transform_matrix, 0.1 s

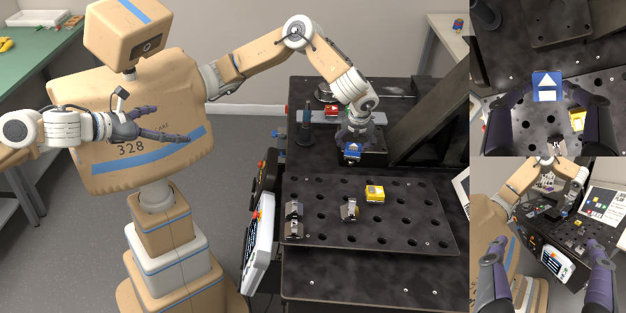R 289 -5 1324, -13 92 -37, 99 12 -6, 126, tips 0 -74 146, 0 74 147. L 354 560 1056, -21 24 -95, 75 66 0, 42, tips 0 29 146, 0 -30 147. Base. Camera 1044 -246 1827, -69 38 -62, 51 86 -5
right matrix: 0.014 0.991 -0.130 0.289 0.371 0.115 0.921 -0.005 0.928 -0.061 -0.366 1.324; gripper: 0.126; thumb: 0.000 -0.074 0.146; index: 0.000 0.074 0.147
left matrix: -0.621 0.755 -0.209 0.354 0.715 0.656 0.241 0.560 0.319 0.000 -0.948 1.056; gripper: 0.042; thumb: 0.000 0.029 0.146; index: 0.000 -0.030 0.147
base: 0.000 0.000 0.000

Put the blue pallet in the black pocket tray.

right matrix: 0.014 0.991 -0.130 0.289 0.371 0.116 0.922 -0.005 0.929 -0.061 -0.366 1.324
left matrix: -0.704 0.669 -0.238 0.370 0.635 0.743 0.213 0.533 0.320 -0.001 -0.948 1.042; gripper: 0.027; thumb: 0.000 0.015 0.142; index: 0.000 -0.009 0.141
